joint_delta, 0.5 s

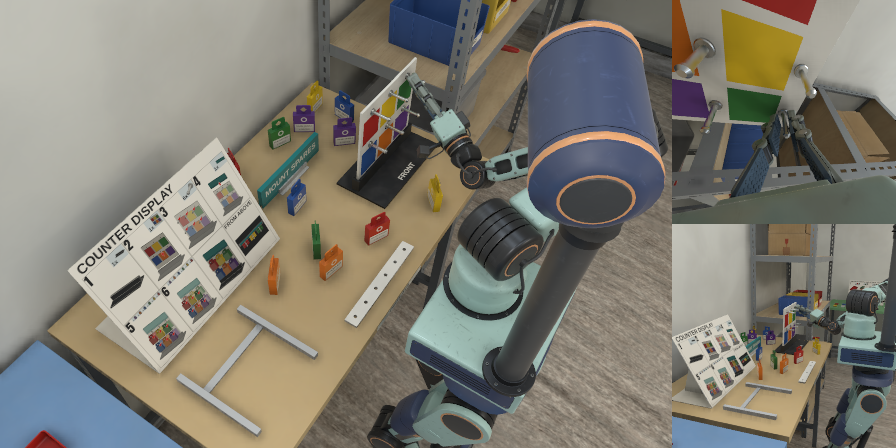R joints 113 82 47 123 115 66 30, 412 -437 1055, 86 -45 25, 1 50 86, 16. Torso joints 415. Base. Camera -75 672 2018, 34 -52 -79, -84 -55 0

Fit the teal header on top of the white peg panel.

R529487485517473506517506 B500500500
